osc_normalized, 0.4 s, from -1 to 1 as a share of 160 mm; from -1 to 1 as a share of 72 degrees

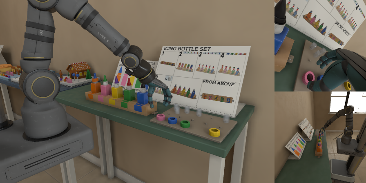R 428 -163 68, -1 0 -100, 94 -34 -1, 43, tips 13 11 104, 20 67 105, 6 68 105. Base. Camera -98 -661 329, 62 74 -28, 76 -65 -4

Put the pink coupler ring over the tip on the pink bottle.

[0.004, -0.042, -0.086, -0.003, 0.000, 0.146, -0.09, 0.000, 0.000, 0.000, 0.000, 0.000, 0.000, 0.000, 0.000, 0.000, 0.000, 0.000, 0.000]
